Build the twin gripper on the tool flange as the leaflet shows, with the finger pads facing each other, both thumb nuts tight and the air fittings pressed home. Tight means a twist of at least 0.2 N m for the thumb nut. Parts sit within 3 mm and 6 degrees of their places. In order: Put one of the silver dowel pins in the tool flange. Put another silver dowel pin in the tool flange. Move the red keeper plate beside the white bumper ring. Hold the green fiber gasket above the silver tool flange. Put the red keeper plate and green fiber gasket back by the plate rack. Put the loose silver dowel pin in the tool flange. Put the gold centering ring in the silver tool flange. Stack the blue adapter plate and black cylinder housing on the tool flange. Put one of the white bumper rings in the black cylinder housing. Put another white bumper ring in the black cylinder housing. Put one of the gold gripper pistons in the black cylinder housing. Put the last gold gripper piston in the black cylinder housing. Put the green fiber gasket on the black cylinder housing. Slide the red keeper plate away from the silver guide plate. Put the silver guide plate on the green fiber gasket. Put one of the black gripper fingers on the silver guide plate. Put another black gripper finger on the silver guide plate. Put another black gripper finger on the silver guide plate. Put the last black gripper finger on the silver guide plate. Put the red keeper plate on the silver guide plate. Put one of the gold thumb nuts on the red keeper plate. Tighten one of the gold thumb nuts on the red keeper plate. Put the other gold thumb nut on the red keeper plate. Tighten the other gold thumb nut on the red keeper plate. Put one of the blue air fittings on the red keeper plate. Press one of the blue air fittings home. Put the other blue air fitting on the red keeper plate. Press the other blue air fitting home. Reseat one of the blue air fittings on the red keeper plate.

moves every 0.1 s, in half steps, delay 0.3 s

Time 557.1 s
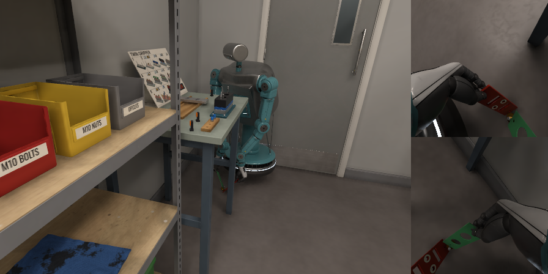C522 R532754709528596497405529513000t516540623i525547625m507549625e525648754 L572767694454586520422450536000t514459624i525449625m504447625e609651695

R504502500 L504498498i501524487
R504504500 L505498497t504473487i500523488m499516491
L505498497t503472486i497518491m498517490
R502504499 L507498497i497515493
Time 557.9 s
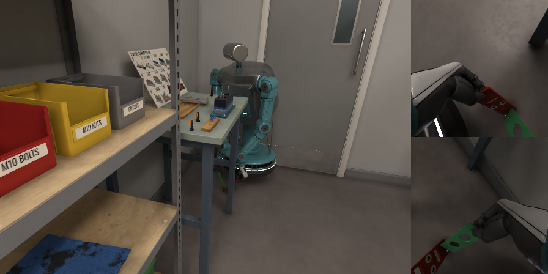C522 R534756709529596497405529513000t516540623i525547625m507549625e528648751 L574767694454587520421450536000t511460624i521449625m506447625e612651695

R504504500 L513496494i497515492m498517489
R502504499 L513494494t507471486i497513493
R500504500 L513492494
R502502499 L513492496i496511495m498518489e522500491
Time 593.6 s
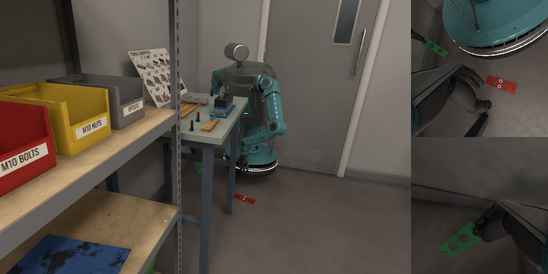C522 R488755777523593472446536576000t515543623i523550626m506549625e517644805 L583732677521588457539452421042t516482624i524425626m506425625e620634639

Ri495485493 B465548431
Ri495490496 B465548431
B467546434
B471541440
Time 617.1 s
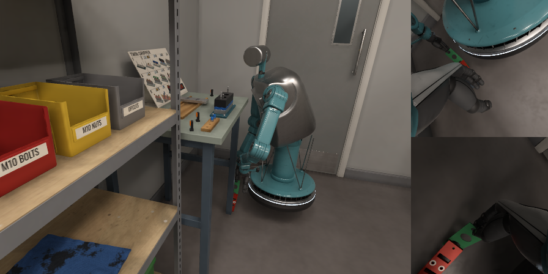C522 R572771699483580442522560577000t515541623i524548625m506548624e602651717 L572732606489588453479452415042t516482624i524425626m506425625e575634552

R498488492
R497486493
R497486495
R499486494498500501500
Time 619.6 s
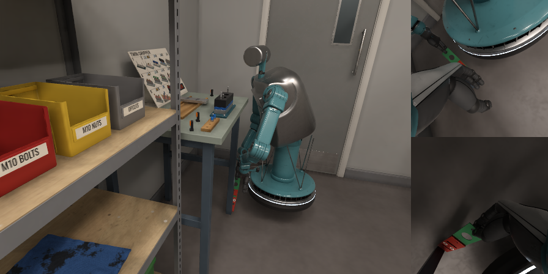C522 R571762693477560423516580557000t515541623i524547625m506548624e607649731 L572732606489588453479452415042t516482624i524425626m506425625e575634553

R498496496
R497494495t504528486e493498508
R499494494
R498496492499502498500
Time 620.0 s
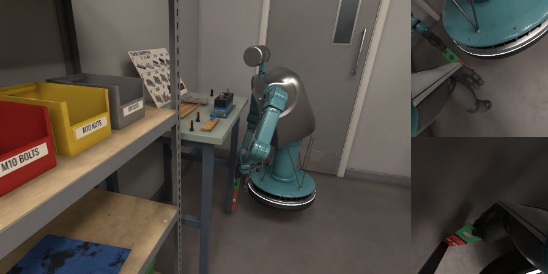C522 R571762694475552418513586550000t515540623i524547625m506548624e601649734 L572732606489588453479452415042t516482624i524425626m506425625e575634552

R498494492
R497494490500500500500
R498494492502500499500
R498494492502500499500m499488493
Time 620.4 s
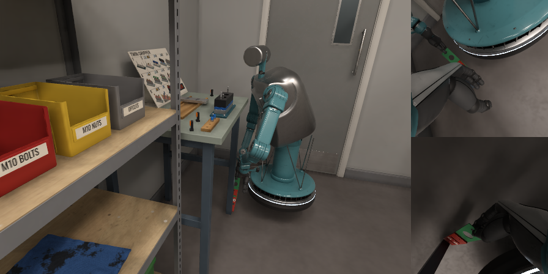C522 R571762693475551418513586550000t515540623i524547625m506548623e600648735 L572732606489588453479452415042t516482624i524425626m506425625e575634553

R497496495
R499498494
R499496494500500500500t504529486m500489494
hold
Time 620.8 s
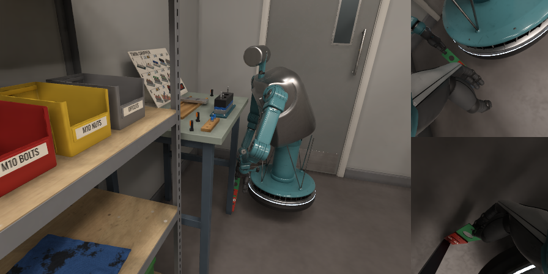C522 R570761691475553419514585551000t515540623i524547625m506548623e603648734 L572732606489588453479452415042t516482624i524425626m506425625e575634553

R498496496501500502500m500490495
hold
R499498498500500500500
Rm499489493
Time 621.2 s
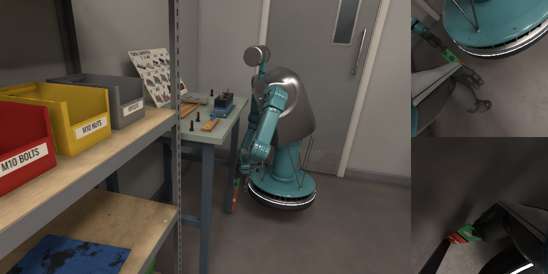C522 R570760690476553419514585551000t515540624i524547625m504548624e604648734 L572732606489588453479452415042t516482624i524425626m506425625e575634553

hold
hold
hold
R502498499498500501500
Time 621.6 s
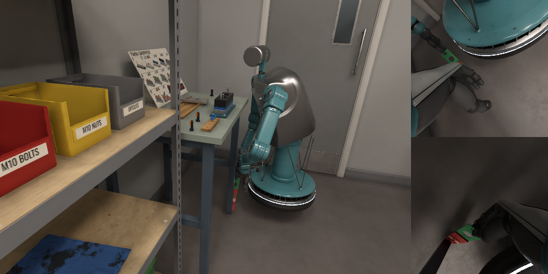C522 R570760690475554419514584552000t515540624i524547625m506548624e604648734 L572732606489588453479452415042t516482624i524425626m506425625e575634553

R502498499496500502500
hold
R498500501496500502500
R497500499496500500500
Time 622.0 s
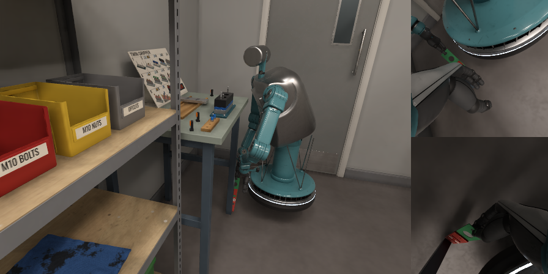C522 R570760690475553419514585551000t515540624i524547625m506547624e604648734 L572732606489588453479452415042t516482624i524425626m506425625e575634553

R499498498496500500500t505530485m499490494
R502498499496500502500
R500498500496498502500
Rm500491496
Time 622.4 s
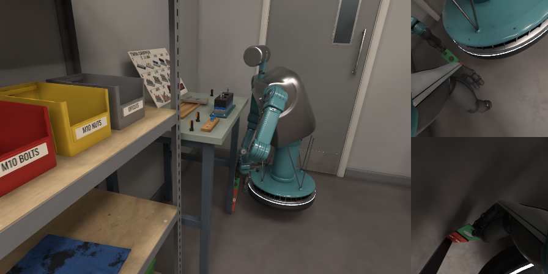C522 R570760690475551418514586549000t515540624i524547625m506547624e602648735 L572732606489588453479452415042t516482624i524425626m506425625e575634553

R500498500496500502500
Re486498507
R500498500496500500500
R500498500496500500500
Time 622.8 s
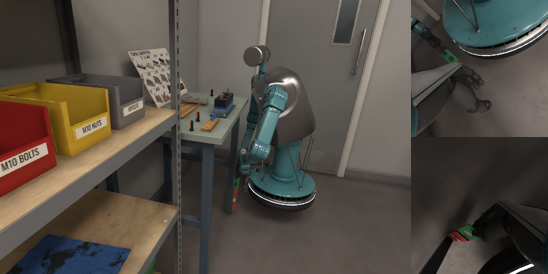C522 R570760690475549417512587547000t515540624i524547625m504548624e600648735 L572732606489588453479452415042t516482624i524425626m506425625e575634553

R500500500496500502500
R502498499496500502500
hold
hold
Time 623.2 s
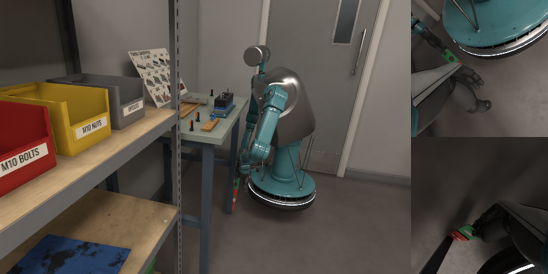C522 R570760690474547416512588546000t515539624i524547625m504548624e599648736 L572732606489588453479452415042t516482624i524425626m506425625e575634553

hold
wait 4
R502494504502500499500 L501500502t500494500i500506500m500505500
R503490505504500498500 L504500505t500489500m500510500
R503486501504500498500 L506500508498502501500t500495500i500506500m500507500
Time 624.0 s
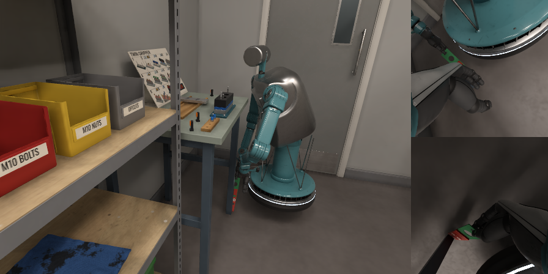C522 R570760690474546415512589545000t515539624i524547625m504548624e600648735 L572732606489588453479452415042t516482624i524425626m506425625e575634553

R504486503507500497500t504531484m501492495 L506500508t500496500i500507500m500505500
R502486504510500497500 L506498508500502500500t499500500i500502500m500501500
R500486504511500499500 L509498509500502500500t500492499i499505499m500504499
R501484502510500497500m498489494 L509500509498502501500t500499500i500502500m500502500
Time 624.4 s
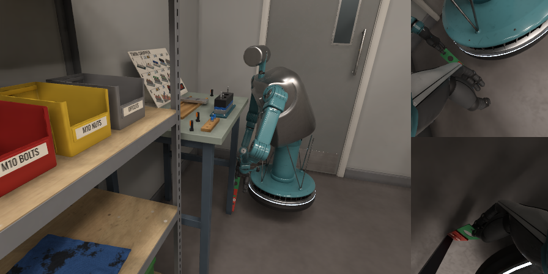C522 R570758690475549416513587547000t515539624i524547625m504548624e601647738 L573732607488588453478452415028t516474624i524430626m506432625e576635553

R501482502512500497500 L509500509498502501500t500496499i500504499m500502499
R500482500513500496500 L507500510t501490497i499506498m500505498
R500480500514500498500 L507498510498502501500t500500501i500499500m500500501
R499480498514500498500m499490495 L507498510t500502501m500499501
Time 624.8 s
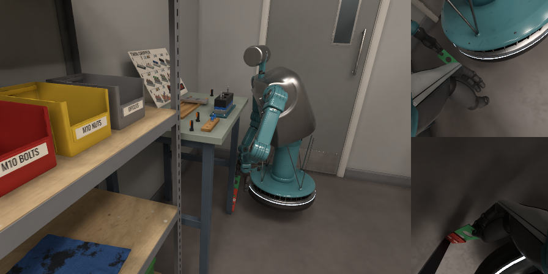C522 R571755692476557421515582555000t515540624i524547625m507548624e612646738 L575731609487587452477451416020t515471624i524435626m506436625e576636555

R499480498513500496500 L509498509500502500500i501496501
R499480498510500497500 L508500507500502500500
R501480497508500498500m497489493 L507500510498502501500
R498482496508500498500 L507500510497502499500
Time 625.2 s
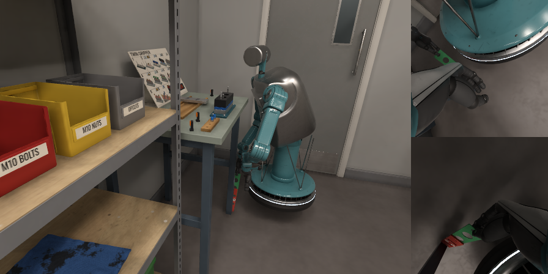C522 R571751692478565427517576563000t515540623i524547625m506548624e616646736 L576731611486587452477450417017t516468624i524436625m506437625e576637556

R498482496507500497500 L509498509
R498484496505500497500 L508498507498502501500
R497486495504500500500 L509500509498504501500
R497488495 L507500510
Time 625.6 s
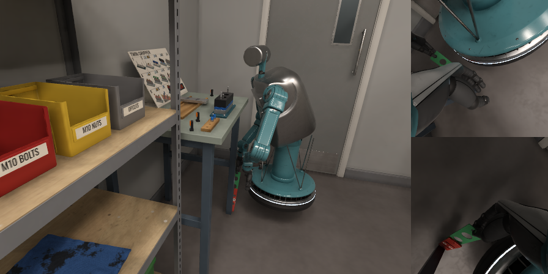C522 R571747692479571433519570569000t515540623i524546624m508548624e619645735 L578731613486586451475449417020t515470624i524435625m506436625e577638558

R498492496 L507500510500502500500
R500494496497500499500 L509500509
R500494496t506530484 L509500509498502501500
R498494496496500502500 L506498508
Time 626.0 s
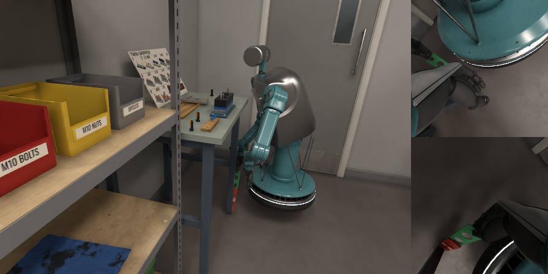C522 R570744691480574435520568571000t515540623i524546624m508548624e621645734 L580731615485586451474448418020t515470624i524435625m506436625e577639560

R498496496495500503500 L504498505
L502500504
L501500502
hold
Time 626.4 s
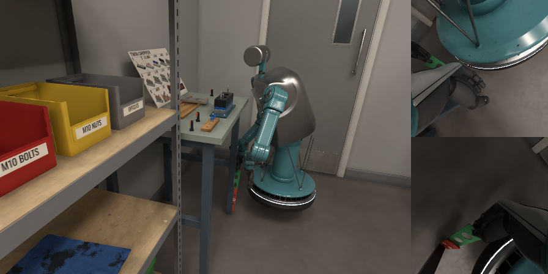C522 R570743690479572434520569570000t515541623i524547624m508548624e621645735 L581731617484585450473448419020t515470624i524435625m506436625e578640561

hold
hold
hold
hold
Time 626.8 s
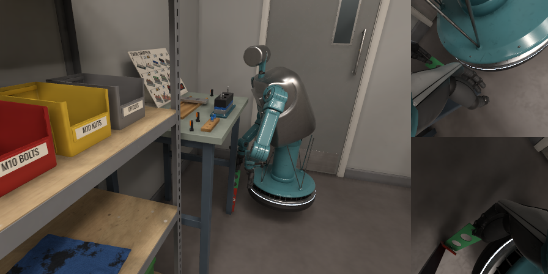C522 R570743690479572433519570569000t515541623i524547624m508548624e621645735 L581731617484585450473448419020t515470624i524435625m506436625e578640561

L499500498
R500502500
hold
Rm497488494
hold
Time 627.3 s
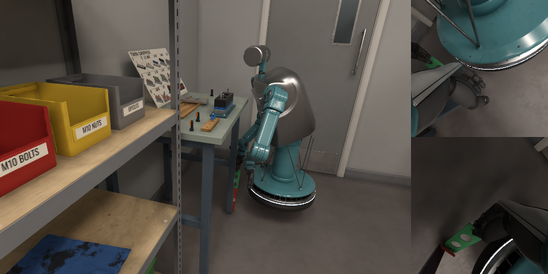C522 R570743690479572433519570569000t515541623i524547624m508548624e621645735 L581731617484585450473448419020t515470624i524435625m506436625e578640561

Le508504498
Ri495486493m499490494 Le530508497
L500500500500502500500e545512496
Rt507529485m500492496 Le553512499
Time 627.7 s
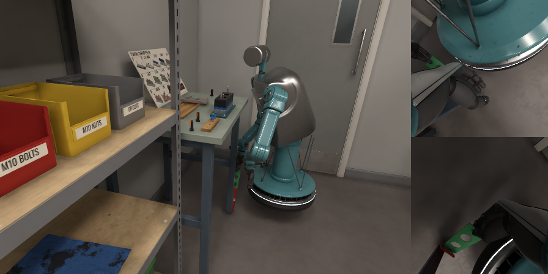C522 R570743690479572433519570569000t515541623i524547624m506548624e621645735 L581731617484585450473448419020t515470624i524435625m506436625e578640561

Ri495484492m503496498 Le554512501
Le553510504
Rm500491495 Le547508506
Rt506527486m498486492
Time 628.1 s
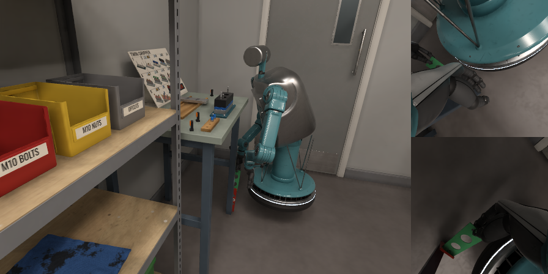C522 R570743690479572433519570569000t514541623i523547625m503547624e621645735 L581731617484585451472448419020t515470624i524435625m506436625e586642561

hold
hold
hold
hold
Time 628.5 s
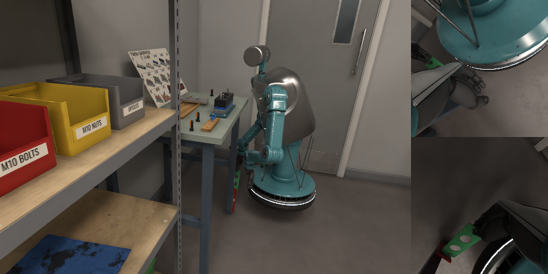C522 R570743690479572433519570569000t515543623i523547625m507550625e621645735 L581731617484585451472448419020t515470624i524435625m506436625e595644561

R500502500
R500506500498500501500
R498508501496500502500
R499508503496500500500
R499510503496500500500
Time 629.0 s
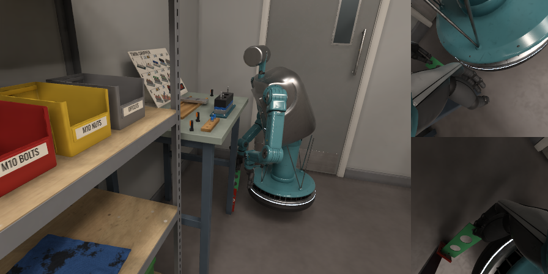C522 R570743690479571433519570569000t515543623i523547625m506549625e621645735 L581731617483585451472448419020t515470624i524435625m506436625e595644561

R501510502495500503500
R502512504495500503500
R500514504495500503500
R500516504494500501500
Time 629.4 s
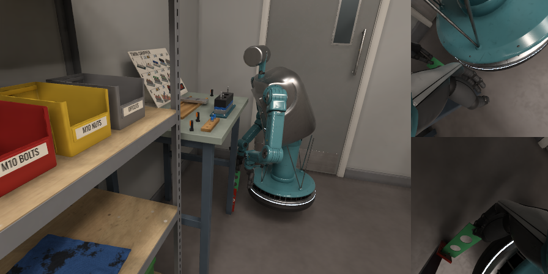C522 R570745690479569431519572567000t515543623i523547625m506549625e620645735 L581731617483585451472448419020t515470624i524435625m506436625e595644561

R503516505492500502500
R503518505492500502500
R501518506492500502500
R499518507493500503500
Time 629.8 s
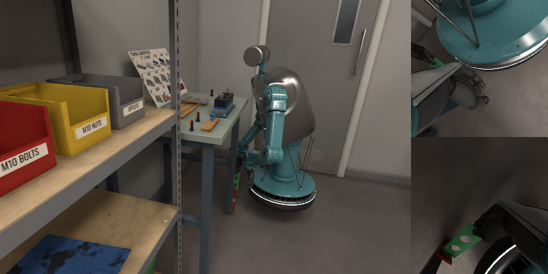C522 R570748691478566428518575564000t515543623i523547625m506549625e618645736 L581731617483585451472448419020t515470624i524435625m506436625e595644561

R501516506493500503500
R503516505492500502500
R503516505492500502500
R501516506492500502500e472502511
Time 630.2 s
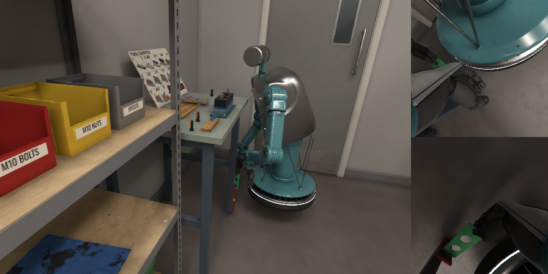C522 R570752692477561425517579559000t515543623i523547625m506549625e615646737 L581731617483585450472448419020t515470624i524435625m506436625e595644561

R502514504492500502500
R501514506493500503500
R500512504495500503500
R500508504496500502500t507527486i495485492m498486491
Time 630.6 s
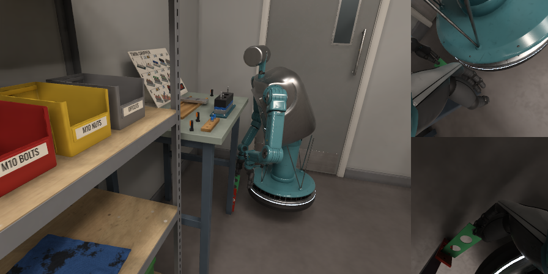C522 R570756693476556421515583554000t515543623i523547625m506549625e609647739 L581731617483585451472448419020t515470624i524435625m506436625e595644561

R499504503
hold
hold
hold
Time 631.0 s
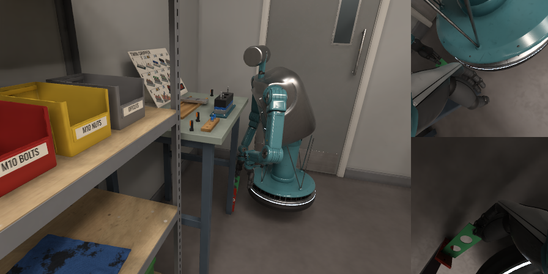C522 R570758694474552419514585551000t515543623i523547625m507549625e605647739 L581731617483585450472448419020t515470624i524435625m506436625e595644561

Ri495486493m498485491
hold
R499500498502500499500
R499498498504500498500
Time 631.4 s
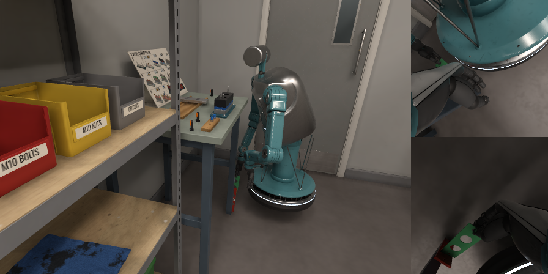C522 R570758694475552419514585551000t515543623i524547625m507549625e605647739 L581731617483585450472448419020t515470624i524435625m506436625e595644561

R499498498504500498500i495485492m499486491
R498500501504500498500
R498500501504500498500
hold
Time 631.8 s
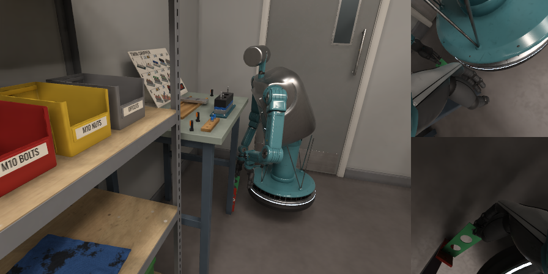C522 R570758694475554419514584552000t515543623i523548625m506549625e606647738 L581731617483585450472448419020t515470624i524435625m506436625e595644561

R500498500504500500500
hold
hold
hold
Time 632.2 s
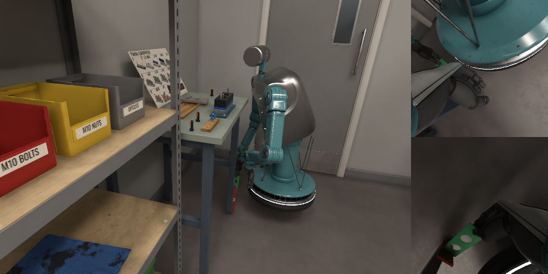C522 R570758694476556421515583554000t515543623i523547625m506549625e607647738 L581731617483585451472448419020t515470624i524435625m506436625e595644561

R501500497
R500500496 B500499500
R501500493 B500497500
R500500491 B500495501
R500500487 B500493501
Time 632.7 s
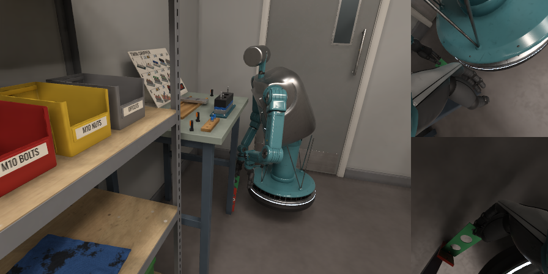C522 R570758694475557422515582555000t515543623i523547625m506549625e609647737 L581731617483585451472448419020t515470624i524435625m506436625e595644561

R501500484 B501491501
R502500481 B501490501
R502500477 B500489501
R502500477500502500500 B500488502
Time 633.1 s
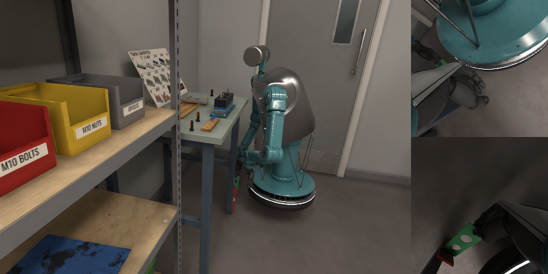C522 R570758694476557422515582555000t515543623i523547625m506549625e609648737 L581731619483585451472448419020t515470624i524435625m506436625e595644563

R503500474 B501487502
R502500472 B501486502
R504500471 B501485502
R504500471 B500485502
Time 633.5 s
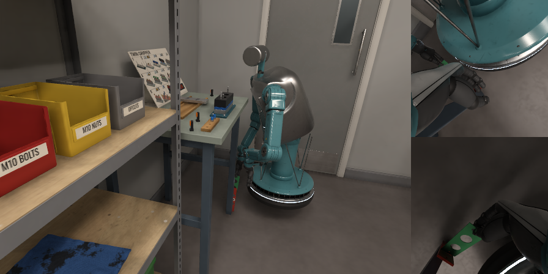C522 R570758694475557422515582555000t515543623i523547625m506549625e609648739 L581731624484585450473448419020t515470624i524435625m506436625e595644568

R503500470500502500500 B500485502
R501498471 B501484502
R503500470e498502481 B501484502
R501500471 B501485502
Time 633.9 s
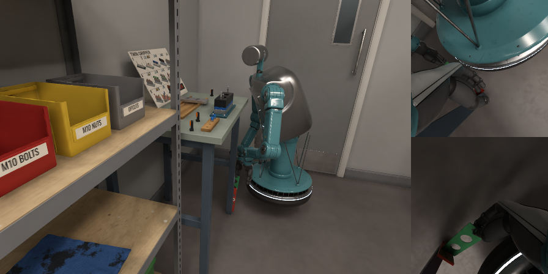C522 R570758694476557422515582555000t515543623i523548625m506549625e610649740 L581731630484585450473448419020t515470624i524435625m506436625e595644574

R501498471 B501485502
R503500474 B500486502
R503500474 B500487502
R502500477500502500500 B501488501
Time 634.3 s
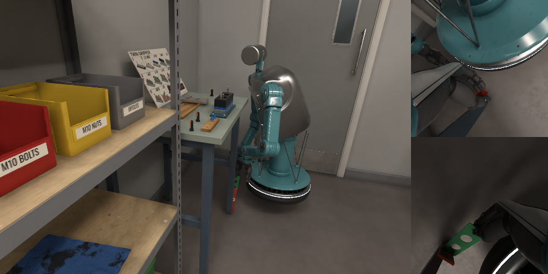C522 R570758694476558422515582556000t515543623i523548625m506549625e609650742 L581731637484585450474448419020t515470624i524435625m506436625e595644581

R503500479 B501489501
R502500481 B500490501
R501500484 B500492501
R499500489 B500494501
